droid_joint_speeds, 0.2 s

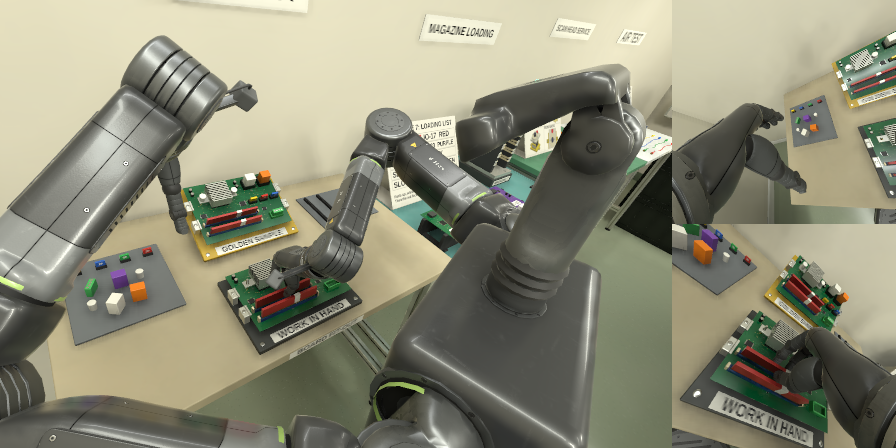R joints 106 17 -111 131 57 -97 133, 372 -58 65, 6 -3 -100, 95 -31 7, 5, tips 15 37 125, 27 56 126, 1 57 125, -10 43 56, -22 42 51. L joints 102 36 -57 108 72 -110 63, 462 143 323, 0 0 -100, -100 0 0, 96, tips 15 12 123, 21 -106 124, 4 -106 125, -13 -107 122, -28 -104 102. Torso joints 272. Camera 53 357 638, 39 -71 -59, -80 -58 16

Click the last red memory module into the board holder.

[0.25, 0.04, 0.15, 0.03, 0.30, 0.02, -0.09, 0.89, 0.001, -0.025, 0.002, -0.001, 0.016, 0.000, 0.005, 0.019, 0.001, 0.001, -0.002, 0.011, 0.000, 0.000, 0.000, 0.01, -0.01, 0.00, -0.01, 0.00, -0.01, 0.00, 0.00, 0.000, 0.000, 0.000, 0.000, 0.000, 0.000, 0.000, 0.000, 0.000, 0.000, 0.000, 0.000, 0.000, 0.000, 0.000, -0.003]
